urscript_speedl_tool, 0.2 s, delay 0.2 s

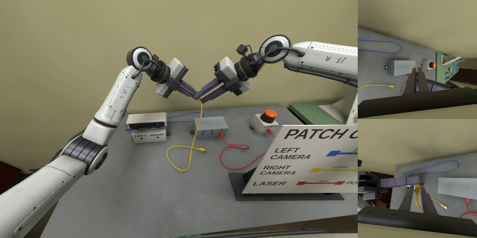R 87 292 401, -62 75 23, 78 63 3, 26. L 70 296 434, 71 65 27, 61 -76 21, 7. Base. Head -4 46. Camera 555, 0 72 70, 100 0 0

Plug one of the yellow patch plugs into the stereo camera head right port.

speedl(in_tool([0.000, 0.000, 0.000, 0.00, 0.00, 0.00]), a=5) # right
rq_move(251) # right
speedl(in_tool([0.000, 0.000, 0.000, 0.00, 0.00, 0.00]), a=5) # left
rq_move(255) # left
set_base([0.000, 0.000, 0.00])
set_head([0.00, 0.00])
